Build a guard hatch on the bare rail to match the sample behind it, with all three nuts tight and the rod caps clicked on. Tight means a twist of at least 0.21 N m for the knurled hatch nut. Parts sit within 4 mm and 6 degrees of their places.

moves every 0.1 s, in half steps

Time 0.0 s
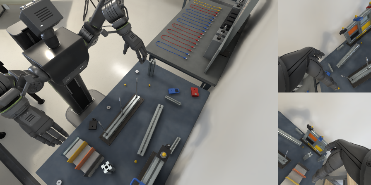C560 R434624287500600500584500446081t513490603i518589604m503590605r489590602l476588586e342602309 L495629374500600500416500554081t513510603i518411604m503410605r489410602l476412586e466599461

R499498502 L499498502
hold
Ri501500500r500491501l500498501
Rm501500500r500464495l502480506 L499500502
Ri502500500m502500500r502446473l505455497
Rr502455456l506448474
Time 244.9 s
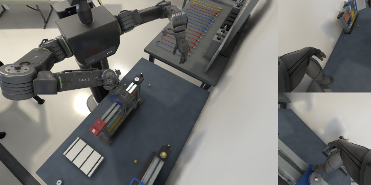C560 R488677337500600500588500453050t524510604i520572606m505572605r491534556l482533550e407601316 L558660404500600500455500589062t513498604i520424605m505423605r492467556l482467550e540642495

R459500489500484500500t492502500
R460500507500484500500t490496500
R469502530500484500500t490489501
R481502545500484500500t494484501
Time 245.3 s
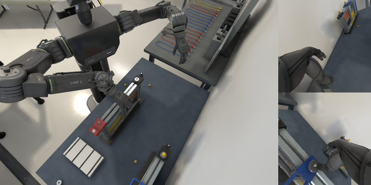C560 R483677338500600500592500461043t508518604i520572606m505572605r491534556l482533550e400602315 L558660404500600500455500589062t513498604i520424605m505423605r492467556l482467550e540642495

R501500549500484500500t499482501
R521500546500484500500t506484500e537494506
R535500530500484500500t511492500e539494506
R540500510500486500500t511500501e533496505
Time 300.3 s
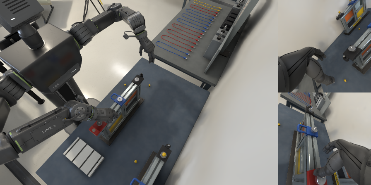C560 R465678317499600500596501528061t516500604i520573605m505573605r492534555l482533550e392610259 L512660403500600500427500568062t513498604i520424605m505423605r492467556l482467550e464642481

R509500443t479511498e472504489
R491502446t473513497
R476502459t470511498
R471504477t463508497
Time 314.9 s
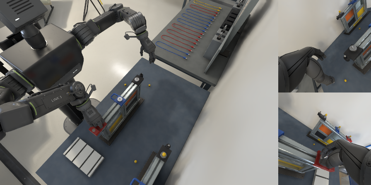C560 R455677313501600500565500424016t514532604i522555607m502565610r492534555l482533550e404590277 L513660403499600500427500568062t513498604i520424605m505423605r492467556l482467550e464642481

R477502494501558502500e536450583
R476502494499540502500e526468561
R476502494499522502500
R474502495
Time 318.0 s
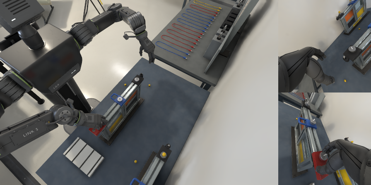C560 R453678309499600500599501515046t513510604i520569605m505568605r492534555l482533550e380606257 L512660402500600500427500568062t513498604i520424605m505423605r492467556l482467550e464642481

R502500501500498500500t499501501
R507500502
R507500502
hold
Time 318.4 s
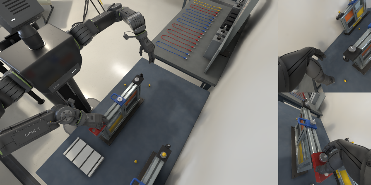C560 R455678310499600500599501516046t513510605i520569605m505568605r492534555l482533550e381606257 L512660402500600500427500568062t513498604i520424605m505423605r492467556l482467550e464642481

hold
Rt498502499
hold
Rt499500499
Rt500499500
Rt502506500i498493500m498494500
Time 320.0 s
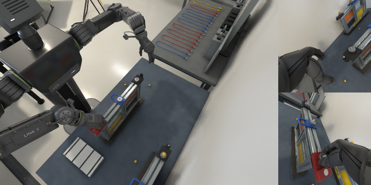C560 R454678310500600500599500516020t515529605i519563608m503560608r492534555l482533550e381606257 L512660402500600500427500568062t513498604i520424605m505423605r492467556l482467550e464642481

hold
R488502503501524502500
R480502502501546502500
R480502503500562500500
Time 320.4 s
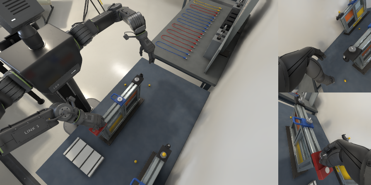C560 R453678310500600500600500500018t513533604i520566608m501561609r492534555l482533550e381606257 L512660402500600500427500568062t513498604i520424605m505423605r492467556l482467550e464642481

R485502506500566500500t506532482i498481497m502484495
R489502505501568502500t508530484m502482495
R491502505501566502500t510528484m502480494
R492502502501546502500t512527485m501478494
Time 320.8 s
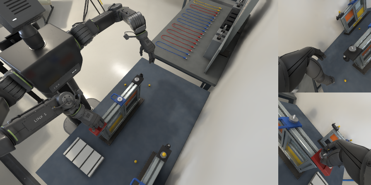C560 R452677311501600500592500461017t511536604i523567608m502563609r492534555l482533550e390605260 L512660402500600500427500568062t513498604i520424605m505423605r492467556l482467550e464642481

R492502500501524502500
Ri494480497
hold
hold
R494502500501522502500e526472526
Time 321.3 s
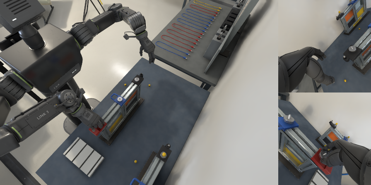C560 R452677311501600500590500456016t512536604i523567608m501562609r492534555l482533550e393605261 L512660402500600500427500568062t513498604i520424605m505423605r492467556l482467550e464642481

R494502502501540502500e545446550
R494504502501554502500e556432567
R494504502501556502500e554432574
R494502502501558502500e550436582
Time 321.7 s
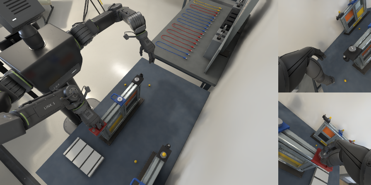C560 R452678311500600500575500434014t511537603i522568608m501557608r492534555l482533550e400595271 L512660402500600500427500568062t513498604i520424605m505423605r492467556l482467550e464642481

R497502505501558502500e547440586
R500500506501558502500i496476497m501496499e543446588
R504498505500552500500t509522487m500497499e536452583
R503498503500536500500
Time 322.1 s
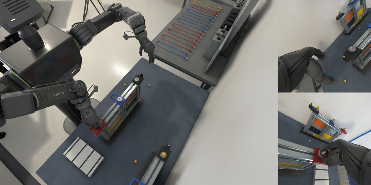C560 R452678312500600501549501413006t511540602i521570608m503545605r492534555l482533550e408585286 L512660402500600500427500568062t513498604i520424605m505423605r492467556l482467550e464642481

hold
Rt512521488
hold
R500500500500502500500
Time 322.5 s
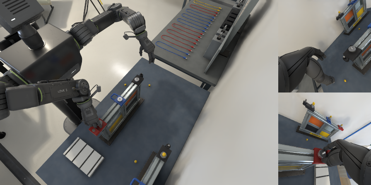C560 R452678312500600501542501409005t510540602i522569608m502544604r492534555l482533550e409583289 L512660402500600500427500568062t513498604i520424605m505423605r492467556l482467550e464642481

hold
hold
R504498493t510516492i496482499m500498499
R511498487t503506498i499494500m500499500
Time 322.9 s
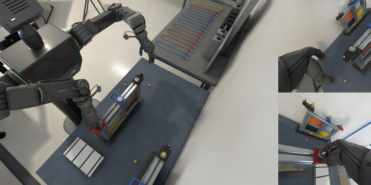C560 R452678312500600500542500409005t510540602i522569608m502544604r492534555l482533550e409583289 L512660402500600500427500568062t513498604i520424605m505423605r492467556l482467550e464642481

R512498484t501500500i500501500m500501500
R513500488500494500500t501501499i501504500m500502500e495500497
R510500491500458500500t502502499i501506500m500503500e476498480
R509500493500418500500t503503499i501504500m499505501e450506450
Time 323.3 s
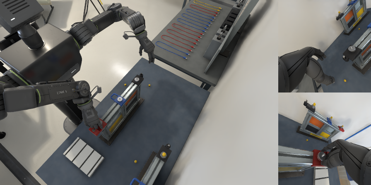C560 R454678310499600501548501412013t507532604i522571609m502543603r492534555l482533550e407583287 L512660402500600500427500568062t513498604i520424605m505423605r492467556l482467550e464642481

R507500496502390499500t504498499i500505499m499512502e426542398
R506500498502380499500t504484499i499510498m500526501e408588364
R506500498501378498500t505477499i499513497m501530501e395612363
R508498500501378498500t503479500i499516496m504532501e397608392
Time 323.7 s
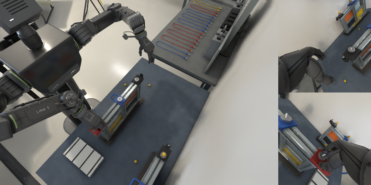C560 R454678310498600501593502465038t512520604i521578608m502562604r492534555l482533550e393595267 L511659401500600500427500568062t513498604i520424605m505423605r492467556l482467550e464642481

R501500502499378498500t501490501i499511497m505513500e408592424
R494498502501384498500t499499501m502499501e428570450
R494496500503420495500m500493501
R499496496503460495500i500501500
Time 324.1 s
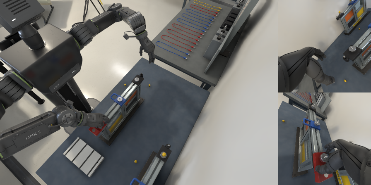C560 R454678310497600499596503527058t515510605i520588605m506573605r492534555l482533550e380608256 L512660402500600500427500568062t513498604i520424605m505423605r492467556l482467550e464642481

Rt497500500i500494501
Ri500488501
Ri500489500
hold
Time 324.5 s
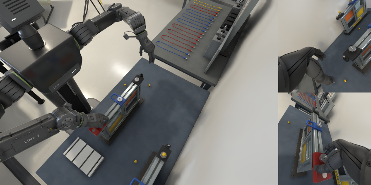C560 R454678310499600500593501536051t518510605i520577606m505569605r492534555l482533550e379608256 L512660402500600500427500568062t513498604i520424605m505423605r492467556l482467550e464642481

Ri500493499
Rt494498500i498490500m498488501
Ri499488501m498490502
Rt495507499i499490501m498490501
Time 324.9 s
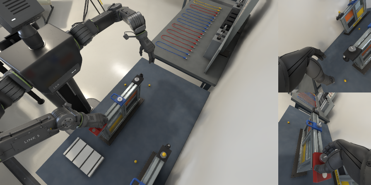C560 R454678310499600500593501536042t519510605i518567606m503562606r492534555l482533550e379608256 L512660402500600500427500568062t513498604i520424605m505423605r492467556l482467550e464642481

Rt496513500i500490501m500488500
Ri499489500m500488499
Ri499488499m500487498
Ri499486498m500487497
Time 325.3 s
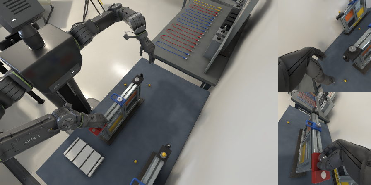C560 R455678310499600500593501536023t515522605i518558607m503556608r492534555l482533550e379608256 L512660402500600500427500568062t513498604i520424605m505423605r492467556l482467550e464642481

Ri499487497
Rt499504499m501491497
Rt500507499
Rt500508498
Rt500508499
Rm501492497
Rt499508499m501492498
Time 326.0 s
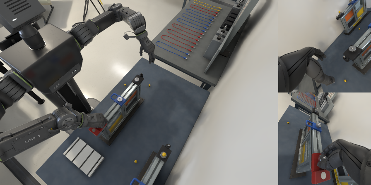C560 R455678310499600500593500536021t514523605i518557607m502555608r492534555l482533550e379608256 L512660402500600500427500568062t513498604i520424605m505423605r492467556l482467550e464642481

R487502497500510500500
R476502494501532502500
R469502494501552502500
R474502497501564502500m501488497
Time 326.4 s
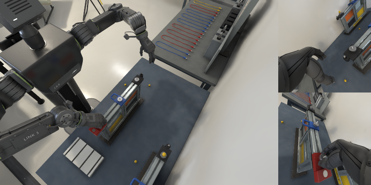C560 R454677310499600501598500522021t513527605i519561608m502561609r492534555l482533550e378609256 L513660402500600500427500568062t513498604i520424605m505423605r492467556l482467550e464642481

R479504498500568500500t500506499m501486497
R483504499500570500500t500506498
R485504498499570502500t500507498e564482521
R484506496499570502500t500507498e571476530
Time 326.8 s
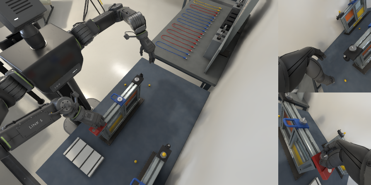C560 R453677311501600501598500481020t512531604i521562608m503566610r492534555l482533550e385608257 L512660403500600500427500568062t513498604i520424605m505423605r492467556l482467550e464642481

R484506496499560502500t501507498e563470530
R483506492501538502500e537480521
hold
hold
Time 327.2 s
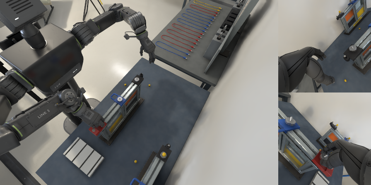C560 R454677312501600501590499457019t511532604i522560608m503567611r492534555l482533550e392604261 L513660403500600500427500568062t513498604i520424605m505423605r492467556l482467550e464642481

hold
Rt502507498
R485506490499514504500t502508498e516488512
R483506490501532504500e534466532
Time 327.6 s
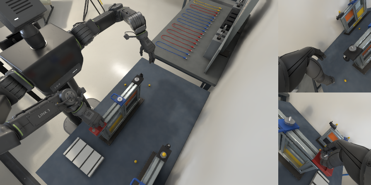C560 R454677312501600500589499455019t510532604i523560608m503567611r492534555l482533550e393604262 L512660402500600500427500568062t513498604i520424605m505423605r492467556l482467550e464642481

R483506492501548504500t502509497e548446553
R483506492501556504500e554436566
R483506490499560504500e552436575
R480506489499562504500e549440580
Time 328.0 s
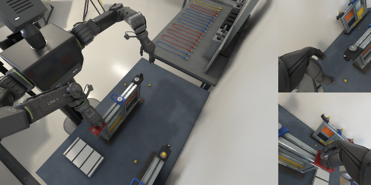C560 R454677313501600500571500430018t510533604i523560607m504567611r492534555l482533550e401593272 L513660403499600500427500568062t513498604i520424605m505423605r492467556l482467550e464642481

R478506488501562502500e545444585
R477506494501560502500e541446588
R479506498501550502500e534458578
R487502504501532502500m500495499e524478549
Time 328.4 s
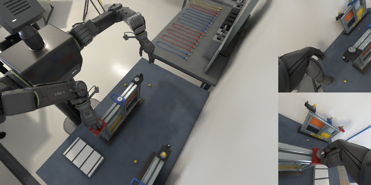C560 R451678310501600501544500410007t512537602i519564608m503548607r492534555l482533550e407584286 L512660401500600500427500568062t513498604i520424605m505423605r492467556l482467550e464642481

Rt500504499m500497499e513492523
Ri499483497m500497499
Ri500486497m500495498
Ri501487498
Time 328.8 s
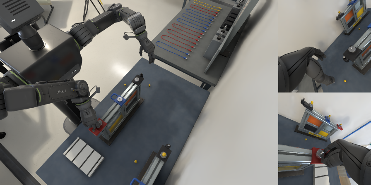C560 R451678311500600500541500409004t511538602i517563608m503546606r492534555l482533550e408583289 L512660401500600500427500568062t513498604i520424605m505423605r492467556l482467550e464642481

R501500504i500493499m500499500
R508500498t500501500i500499500m500502501
R515498494t500499500i499500500m500503501
R517500493t501499500i500501500m500504500
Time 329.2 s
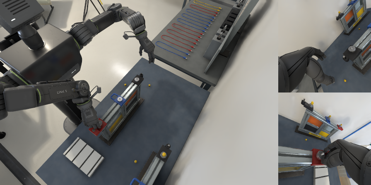C560 R453678310500600501541500409009t508535603i517564608m503547606r492534555l482533550e408583288 L512660402500600500427500568062t513498604i520424605m505423605r492467556l482467550e464642481

R515500494500480500500t503499500i500502500m500504500
R509500495500440500500t504500499i500503499m500504500
R506500498502404499500t507493500i500504499m500512500e441518429
R504500501502384499500t508485500i501505498m500520499e418558384
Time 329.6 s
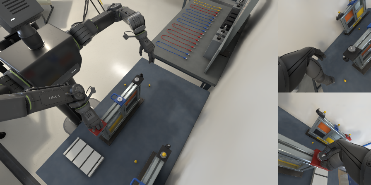C560 R454678310499600501573502431021t509527603i517567607m503554606r492534555l482533550e403584282 L512660402500600500427500568062t513498604i520424605m505423605r492467556l482467550e464642481

R504500501501378498500t508477500i502507498m501526498e401600362
R499500498499378498500t506479500i502503499m503518498e393614372
R493498498501380498500t500491501i502499500m502504500e396604403
R491498498501380498500t498499501i501497500m502496501e413584435
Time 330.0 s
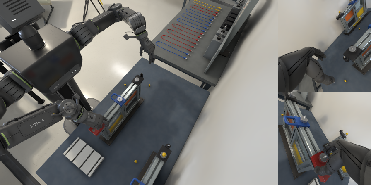C560 R454678310497600500600503500052t515507604i520570606m505573604r492534555l482533550e386601261 L512660402500600500427500568062t513498604i520424605m505423605r492467556l482467550e464642481

R496498499501398498500t497503501i501497500e444558462
R499496498501438496500
R501498498501474498500t497502500
R501500498
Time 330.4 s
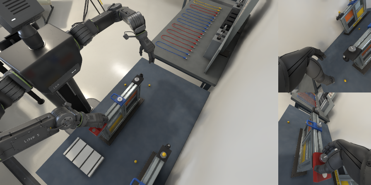C560 R454678310499600499593501536047t517509605i520568605m506569605r492534555l482533550e379608256 L512660402500600500427500568062t513498604i520424605m505423605r492467556l482467550e464642481

R499500496502498499500t493502499
R499500496t492503499
Rt491503499
Rt490503499
Rt491501500i497488500m498488500
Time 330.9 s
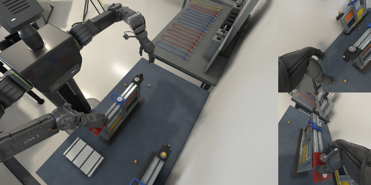C560 R454678310499600500593501536047t518509604i520568605m506568605r492534555l482533550e379609256 L512660402500600500427500568062t513498604i520424605m505423605r492467556l482467550e464642481

Rt492508500i498491501m497490502
Rt493517500i498490501m498490501
Ri500490500m499489501
Ri500489499m500488499
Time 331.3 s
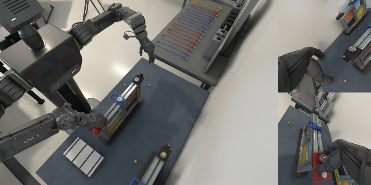C560 R455678310499600500593501536030t513518605i518560607m503560607r492534555l482533550e379609256 L512660402500600500427500568062t513498604i520424605m505423605r492467556l482467550e464642481

Ri499487498m500488498
Rt500504500i498486497
Rt500508499m500492498
Rt500510498i499487497
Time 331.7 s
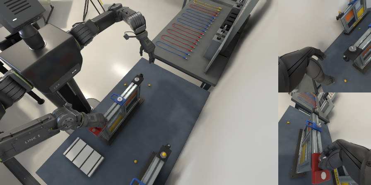C560 R455678310499600500593500537022t511522605i518557607m502556608r492534555l482533550e379609256 L512660402500600500427500568062t513498604i520424605m505423605r492467556l482467550e464642481

Rt500511498
Rt500512498
hold
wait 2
R482504495501524502500
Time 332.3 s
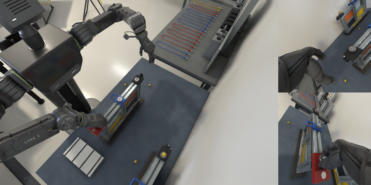C560 R455677310500600500593500536021t511524606i519558608m501557608r492534555l482533550e378609256 L512660402500600500427500568062t513498604i520424605m505423605r492467556l482467550e464642481

R471504494501546502500
R472504495500564500500
R478504496500568500500t501509498
R482504497500570500500t501509498e545490512
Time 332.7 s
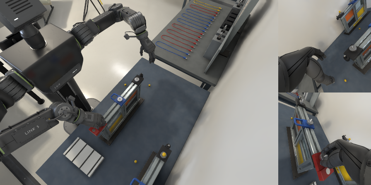C560 R453677311500600501600500500020t509531604i521562608m501564610r492534555l482533550e379610255 L513660403500600500427500568062t513498604i520424605m505423605r492467556l482467550e464642481

R485504498501570502500t501510498
R487504497499570502500t502510498
R487504497499566502500t503510497e572474534
R486504496499548502500e551474527
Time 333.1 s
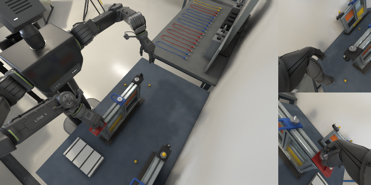C560 R453677312501600500593499462017t505534604i524561608m501565610r492534555l482533550e389607259 L512660402500600500427500568062t513498604i520424605m505423605r492467556l482467550e464642481

Re528482517
hold
R485504490
hold
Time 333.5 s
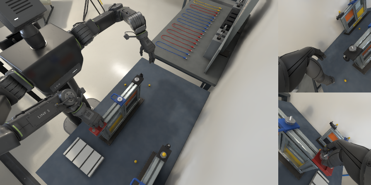C560 R453677312501600500590499457017t506534604i524560608m501566610r492534555l482533550e392604261 L512660402500600500427500568062t513498604i520424605m505423605r492467556l482467550e464642481

R485504490501508502500
R485504492501524504500e525478522
R485504492501542504500e542452544
R485504492501554504500e553434564
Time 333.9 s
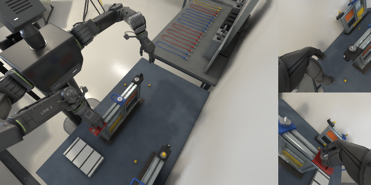C560 R454677312501600501584500445017t506534604i524559608m502567610r492534555l482533550e395601264 L512660402500600500427500568062t513498604i520424605m505423605r492467556l482467550e464642481

R483506490499560502500e554432574
R481506491499560502500e551436579
R478506489499562502500t505510497e549440584
R478504489501562504500t505511497e543444588
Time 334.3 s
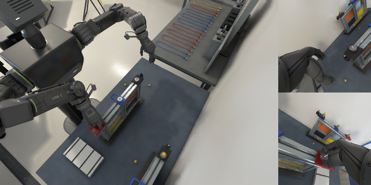C560 R454677313501600501561500421015t504535603i525556607m502567610r492534555l482533550e404589277 L513660403499600500427500568062t513498604i520424605m505423605r492467556l482467550e464642481

R476504490501560504500t505512497e536452585
R476504488499544502500e526470561
R473506487499526502500t506511497e516488533
hold
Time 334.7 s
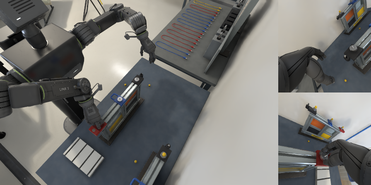C560 R455677313502600500545499411012t501537603i525554607m502568610r492534555l482533550e408583288 L513660403499600500427500568062t513498604i520424605m505423605r492467556l482467550e464642481

hold
hold
Rt506508498i494492498m500485497
Rt502503500i498498500m500495500
Rt500499500i500501500m500501500
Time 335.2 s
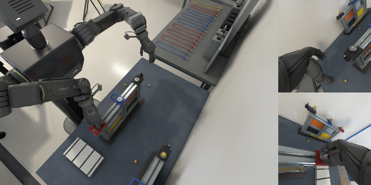C560 R454677313501600500544499410013t502537603i528560608m502566610r492534555l482533550e408582289 L513660402500600500427500568062t513498604i520424605m505423605r492467556l482467550e464642481

Rt499498500m500502500
Rt499496500i495495499m499505500
Rt499496500i494493499m498507500
Rt502492500i494494498m498509499
